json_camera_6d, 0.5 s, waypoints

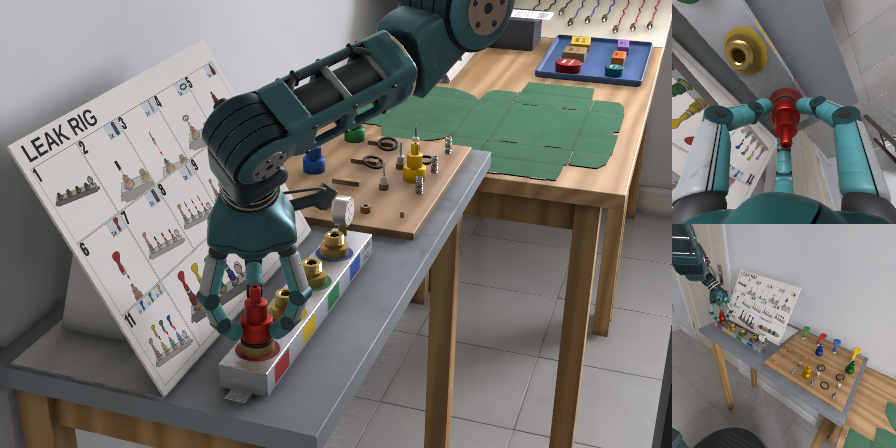R -86 101 1063, 0 90 43, 9 43 -90, 34, tips 0 -25 152, 22 13 153, -22 13 152. Base. Camera 605, 0 -90 -43
{"arm": {"position": [-0.086, 0.101, 1.063], "rotation": [0.996, -0.041, 0.081, 0.090, 0.430, -0.898], "gripper": 0.034, "thumb": [0.000, -0.025, 0.152], "index": [0.022, 0.013, 0.153], "middle": [-0.022, 0.013, 0.152]}, "base": [0.000, 0.000, 0.000]}

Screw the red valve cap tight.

{"arm": {"position": [-0.085, 0.101, 1.063], "rotation": [0.996, -0.044, 0.081, 0.092, 0.429, -0.899], "gripper": 0.043, "thumb": [0.000, -0.030, 0.152], "index": [0.026, 0.015, 0.153], "middle": [-0.026, 0.016, 0.152]}, "base": [0.001, 0.000, 0.000]}
